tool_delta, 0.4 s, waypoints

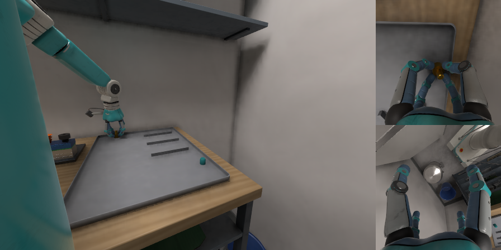R 400 74 7, 0 100 0, -64 0 77, 126, tips 0 -73 123, 72 0 123, 0 72 123, -72 0 123. L -337 212 636, -8 98 19, -93 -15 35, 24, tips 0 19 122, 19 0 121, 0 -18 121, -18 0 122. Base. Head 50 15. Camera 1116, 0 26 97, 100 0 0

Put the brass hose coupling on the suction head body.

R500500500t500500500i500500500m500500500 L501498504500500500483t500494498i493500498m500508497r509500496 B500500500
